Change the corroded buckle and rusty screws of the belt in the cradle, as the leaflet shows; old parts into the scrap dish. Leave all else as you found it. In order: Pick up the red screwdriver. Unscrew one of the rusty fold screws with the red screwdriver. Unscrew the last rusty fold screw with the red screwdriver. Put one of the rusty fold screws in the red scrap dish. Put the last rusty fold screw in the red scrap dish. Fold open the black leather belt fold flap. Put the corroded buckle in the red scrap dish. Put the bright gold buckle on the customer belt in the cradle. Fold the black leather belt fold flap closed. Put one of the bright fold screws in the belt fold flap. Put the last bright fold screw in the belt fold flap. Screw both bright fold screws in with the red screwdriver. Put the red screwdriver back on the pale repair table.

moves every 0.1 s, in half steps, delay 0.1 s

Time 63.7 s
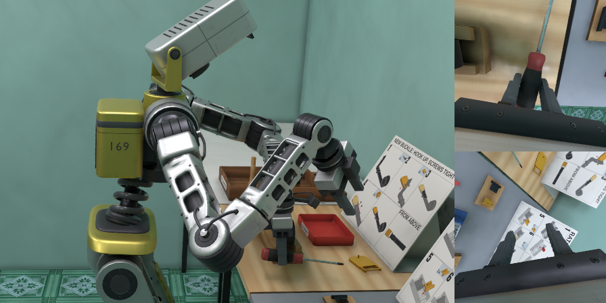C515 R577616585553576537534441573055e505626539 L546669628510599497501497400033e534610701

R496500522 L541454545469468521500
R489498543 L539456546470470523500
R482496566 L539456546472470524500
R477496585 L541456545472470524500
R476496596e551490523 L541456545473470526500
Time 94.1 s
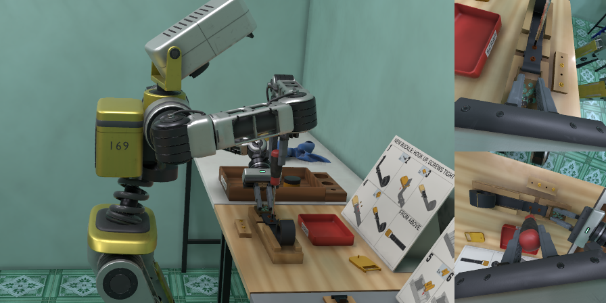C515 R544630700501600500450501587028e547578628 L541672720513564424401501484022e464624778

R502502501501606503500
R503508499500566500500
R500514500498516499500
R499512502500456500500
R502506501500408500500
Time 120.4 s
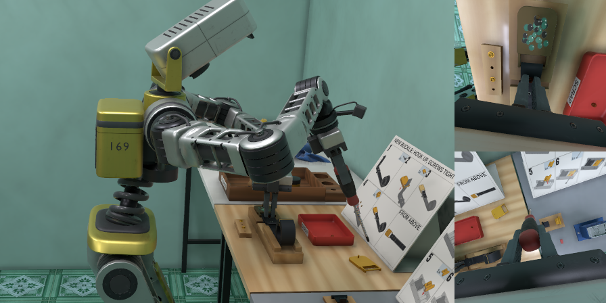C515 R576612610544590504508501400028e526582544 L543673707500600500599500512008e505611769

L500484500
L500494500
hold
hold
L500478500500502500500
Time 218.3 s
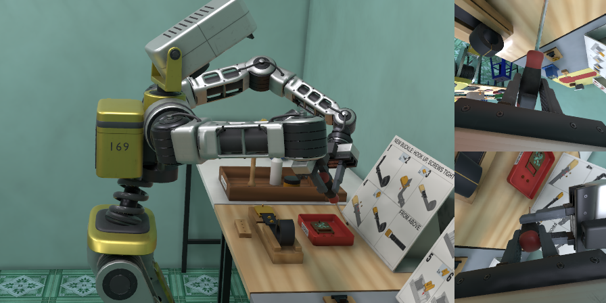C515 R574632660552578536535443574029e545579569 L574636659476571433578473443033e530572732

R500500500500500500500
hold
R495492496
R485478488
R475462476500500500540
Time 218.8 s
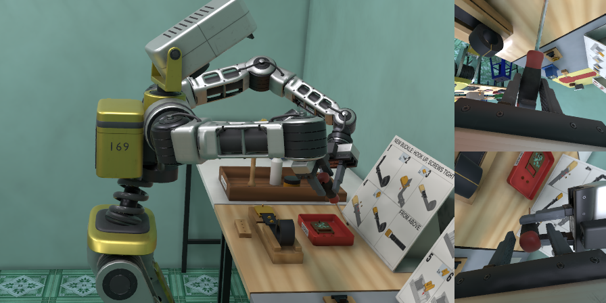C515 R573630660552577536534442574056e544578568 L575636659476571433578473444033e530572732

R466448464500500500540
R469450446500500500533e458476444
R481468423e443492424
R494486430 Le501504504
R498496465 Le501522515
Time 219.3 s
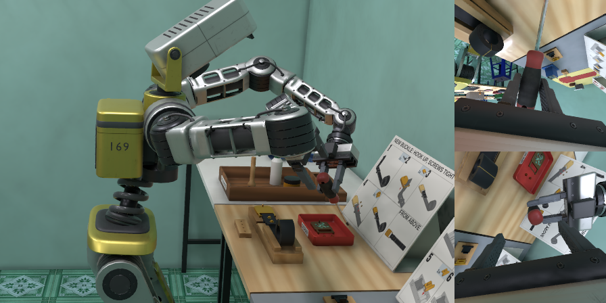C515 R566620648552577536534442574096e535575555 L574636659476570433578473444033e530572732

L499500502e502538524
Le502544524
Le501546522
Le500546517
Le499546515
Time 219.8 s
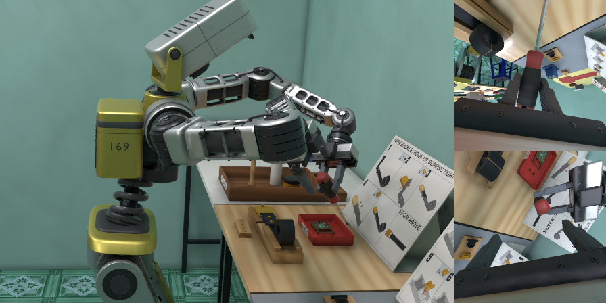C515 R566619643552577536534442574110e532575551 L574636659476571433578473444033e530582738

Le501548509
Re500498500 Le500550506
Le499550502
Le498550499
Le498552495
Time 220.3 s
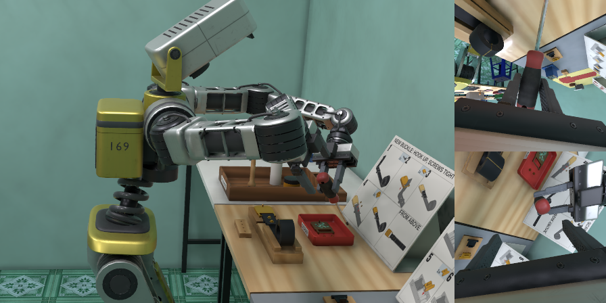C515 R566619643552577536534442574110e532575551 L574635659476571433578473444033e530595740

Le496550492
L500502500e498548487
Le495552483
Le498550476
R502500490 L497502497503502499500e496544475
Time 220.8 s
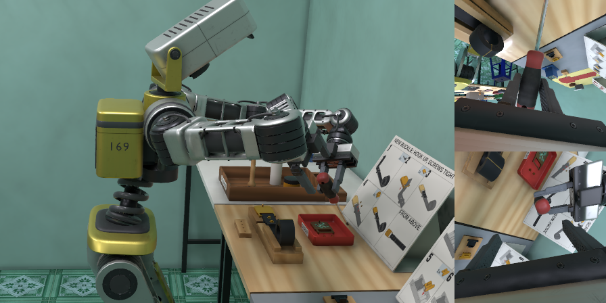C515 R566619643552577536534442574110e532575551 L575636659476571433578473444033e530609737

R502498454 L489512490505506491500e497528486
R502494418 L478522477511512483500
R501492404 L468534465517518476500
R501492404 L460542458522524470500
R501494404 L457548455524528468500
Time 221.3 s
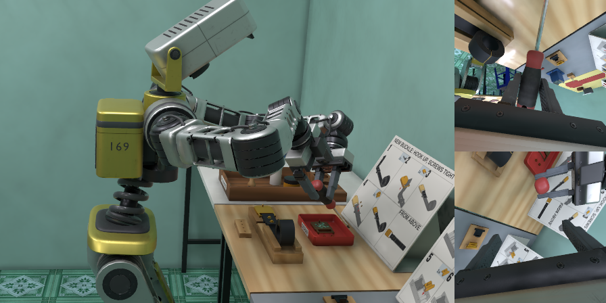C515 R567618628552577537534442574110e519581539 L570640655480578441569469435033e529616733

R501494404 L457548455524528468500
R501494409 L457546455524528470500
R502496420 L459546455525530471500
R503496439 L459546455527530472500
R502498460 L457546455529530474500
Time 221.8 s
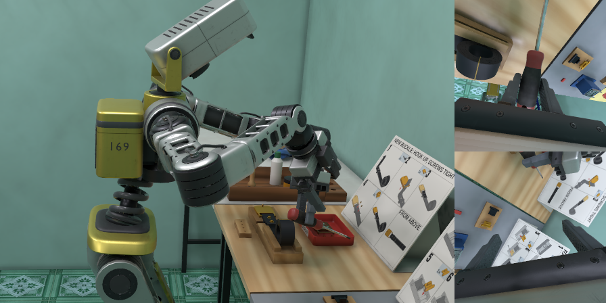C515 R567616602552577537534442574110e493592528 L557655641494595468535472411033e532615722

R501500481 L457544455528532476500
L459544455530532477500
L460546458529530479500
L465546462526526482500
L478548477517516489500
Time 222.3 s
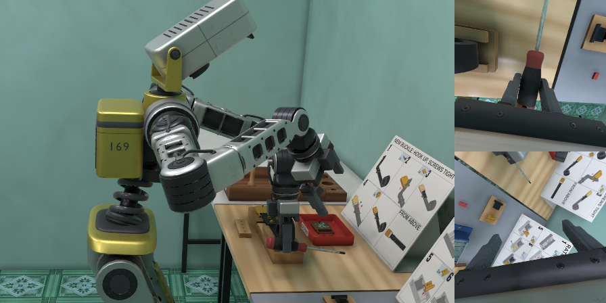C515 R567616598551578537534442574110e491593527 L547667630509599492506492401033e533613706

L493550491506506496500
L501544498500502500500
L500536500
L500532500
L502528501
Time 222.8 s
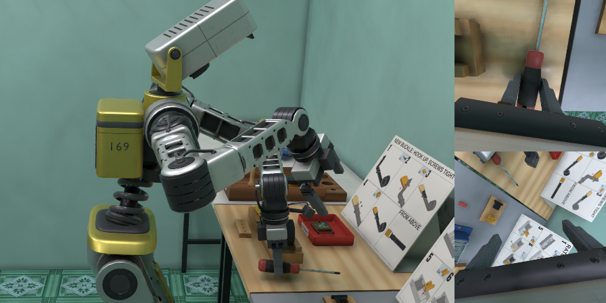C515 R567616598551578536534442574110e491593527 L544679627513599499498499400033e531617699

L502514501
hold
R500500500
hold
hold
L500500500
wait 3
L500500500500500500514
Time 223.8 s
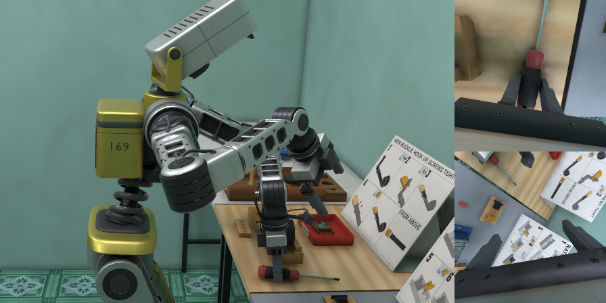C515 R567616598551578536534442574110e491593527 L544682627513599499498499400033e531619699

L500500500500500500510
L500498500
L500484500
L497464501500500500540
L489440507500500500540
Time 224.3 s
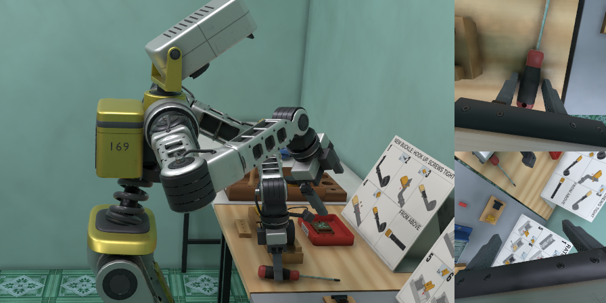C515 R567616598551578537534442574110e491593527 L544680627513599499498499400046e531618699

L479422518500500500540
L467422533500500500527
L457430548
L453438553
L454444549
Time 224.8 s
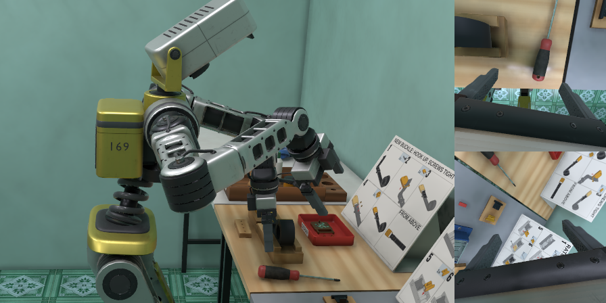C515 R567616598551578537534442574110e491593527 L536660635514599498498499400110e534610707

L465456538
L476470525e504478518
L486484514e502480505
hold
hold
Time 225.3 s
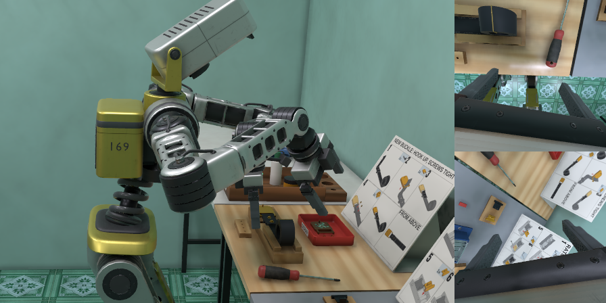C515 R567616598552578537534442574110e491593527 L529651643514599499498499400110e535605714

hold
hold
hold
hold
hold
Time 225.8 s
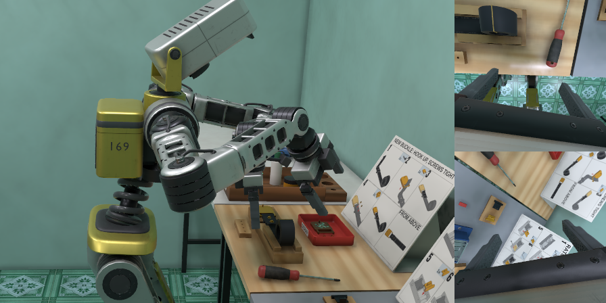C515 R567616598551578536534442574110e491593527 L529651643513599499498499400110e535604714

hold
hold
hold
hold
hold
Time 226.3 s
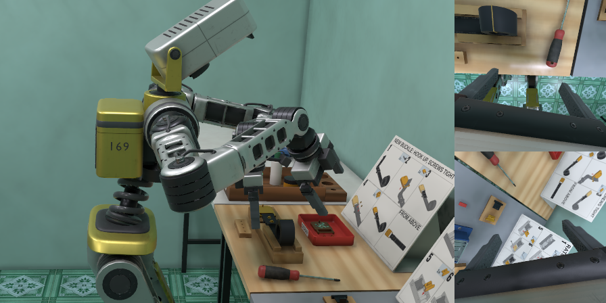C515 R567616598551578537534442574110e491593527 L529651643513599499498499400110e535604714

done
